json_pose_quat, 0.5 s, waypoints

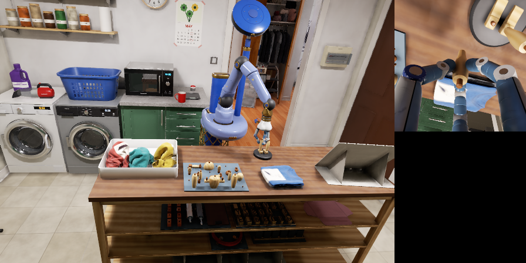R 445 158 144, 9 -4 -99, 24 97 -2, 18, tips 0 -16 146, 15 8 146, -15 9 146. Base. Camera 1718 -512 860, -88 17 -44, 15 99 7
{"arm": {"position": [0.445, 0.158, 0.144], "rotation": [0.049, 0.121, 0.991, -0.015], "gripper": 0.018, "thumb": [0.000, -0.016, 0.146], "index": [0.015, 0.008, 0.146], "middle": [-0.015, 0.009, 0.146]}, "base": [0.000, 0.000, 0.000]}

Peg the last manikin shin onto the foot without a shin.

{"arm": {"position": [0.387, 0.199, 0.133], "rotation": [0.045, 0.063, 0.997, -0.014], "gripper": 0.003, "thumb": [0.000, -0.009, 0.142], "index": [0.006, 0.003, 0.142], "middle": [-0.006, 0.003, 0.142]}}
